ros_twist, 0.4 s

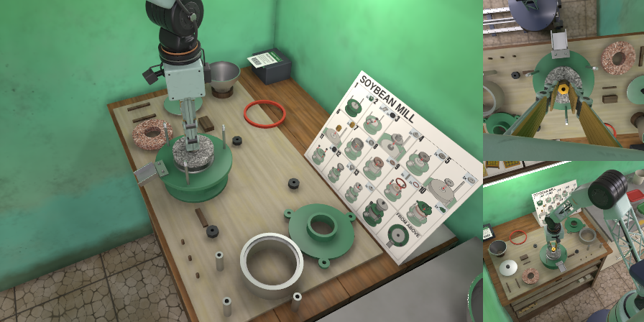R 668 251 170, 0 0 -100, 23 97 0, 29. Base. Camera 463 -461 835, 31 62 -72, 90 -44 0

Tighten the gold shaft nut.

twist: {linear: {x: 0.000, y: -0.001, z: 0.000}, angular: {x: 0.00, y: 0.00, z: -1.34}}
gripper: {position: 0.014}
cmd_vel: {linear: {x: 0.000, y: 0.000}, angular: {z: 0.000}}
